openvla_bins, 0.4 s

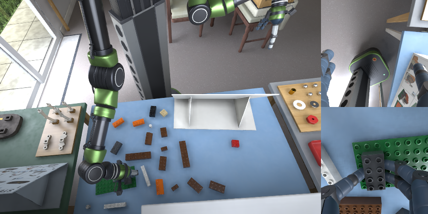R -154 324 803, 10 50 86, -98 20 0, 25, tips 0 -21 144, 12 21 146, -12 21 146. L 523 -353 859, 10 51 86, 4 86 -51, 126, tips 0 75 145, 12 -74 147, -12 -74 147. Base. Camera 863, -10 -50 -86

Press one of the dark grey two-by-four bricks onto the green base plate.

128 128 128 127 127 128 21 128 130 127 128 129 129 128 129 129 128 128 128 128 128 128 255 128 128 128 128 128 128 128 128 128 128 128 128
